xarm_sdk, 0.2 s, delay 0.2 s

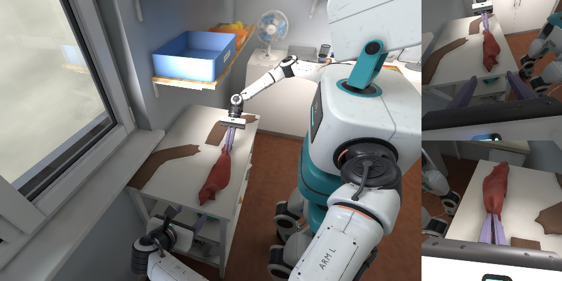R 446 -165 805, -3 74 -68, 100 4 0, 5. L 456 260 889, -3 -78 -62, -100 3 1, 84. Base. Camera 254 578 1545, 27 -70 -66, -94 -34 -2
right.set_servo_cartesian([446.3, -165.5, 805.3, 180.0, -47.5, 92.6])
right.set_gripper_position(31)
left.set_servo_cartesian([455.6, 260.5, 889.1, 179.2, -51.7, -90.9])
left.set_gripper_position(555)
base.move(0.0, 0.0, 0.0)

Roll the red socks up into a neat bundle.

right.set_servo_cartesian([450.2, -170.8, 817.4, 179.7, -38.8, 92.7])
right.set_gripper_position(19)
left.set_servo_cartesian([455.6, 260.5, 889.3, 179.2, -51.7, -90.9])
